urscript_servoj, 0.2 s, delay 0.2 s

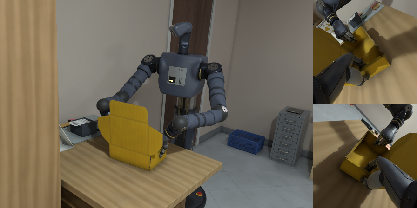R joints 46 13 -29 62 64 -87 -70, 598 -95 54, 0 0 -100, 0 100 0, 4, tips 16 39 123, 23 58 124, 6 58 123, -10 43 55, -22 42 51. L joints 52 24 -46 62 82 -79 -70, 598 140 54, 1 0 -100, 0 100 0, 5, tips 16 -36 124, 23 -56 124, 7 -56 124, -10 -44 56, -22 -42 51. Torso joints 724. Base. Camera 1723 668 661, -86 -43 -27, -46 88 7
servoj([0.8088, 0.2218, -0.5057, 1.0741, 1.1226, -1.5174, -1.2150]) # right
rq_move(243) # right
set_thumb([0.016, 0.039, 0.123]) # right
set_index([0.023, 0.058, 0.124]) # right
set_middle([0.006, 0.058, 0.123]) # right
set_ring([-0.010, 0.043, 0.055]) # right
set_little([-0.022, 0.042, 0.051]) # right
servoj([0.9049, 0.4271, -0.8038, 1.0788, 1.4364, -1.3812, -1.2254]) # left
rq_move(243) # left
set_thumb([0.016, -0.036, 0.124]) # left
set_index([0.023, -0.056, 0.124]) # left
set_middle([0.007, -0.056, 0.124]) # left
set_ring([-0.010, -0.044, 0.056]) # left
set_little([-0.022, -0.042, 0.051]) # left
set_torso([0.724])
set_base([0.000, 0.000, 0.0000])

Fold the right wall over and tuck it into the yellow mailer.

servoj([0.8085, 0.2209, -0.5056, 1.0712, 1.1230, -1.5164, -1.2160]) # right
rq_move(239) # right
set_thumb([0.016, 0.036, 0.123]) # right
set_index([0.023, 0.059, 0.124]) # right
set_middle([0.006, 0.059, 0.124]) # right
set_ring([-0.010, 0.043, 0.056]) # right
set_little([-0.021, 0.042, 0.051]) # right
servoj([0.9056, 0.4256, -0.8022, 1.0738, 1.4398, -1.3825, -1.2248]) # left
rq_move(240) # left
set_thumb([0.016, -0.035, 0.124]) # left
set_index([0.023, -0.058, 0.124]) # left
set_middle([0.006, -0.058, 0.124]) # left
set_ring([-0.010, -0.043, 0.056]) # left
set_little([-0.021, -0.042, 0.051]) # left
set_base([0.000, 0.000, 0.0003])
